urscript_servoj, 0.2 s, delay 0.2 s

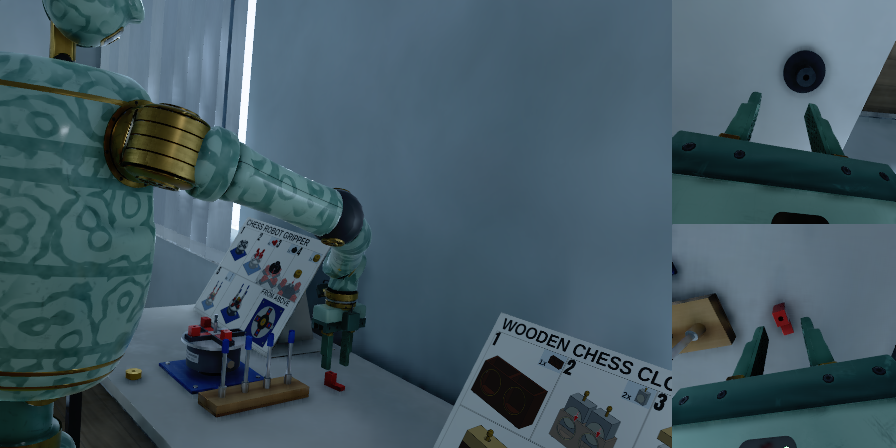R joints 77 24 -103 55 109 -77 -20, 563 -226 55, -1 -1 -100, 97 -26 -1, 40. L joints 81 53 -104 84 105 -76 27, 485 356 92, 0 0 -100, 46 89 0, 52. Torso joints 385. Base. Camera -598 -941 528, 83 54 -13, 55 -83 10
servoj([1.3519, 0.4174, -1.8037, 0.9597, 1.9081, -1.3390, -0.3434]) # right
rq_move(162) # right
servoj([1.4183, 0.9228, -1.8203, 1.4654, 1.8322, -1.3251, 0.4758]) # left
rq_move(134) # left
set_torso([0.385])
set_base([0.000, 0.000, 0.0000])

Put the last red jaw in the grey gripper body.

servoj([1.3500, 0.4184, -1.8040, 0.9578, 1.9012, -1.3325, -0.3462]) # right
servoj([1.3434, 0.9342, -1.8232, 1.3493, 1.8180, -1.2283, 0.4908]) # left
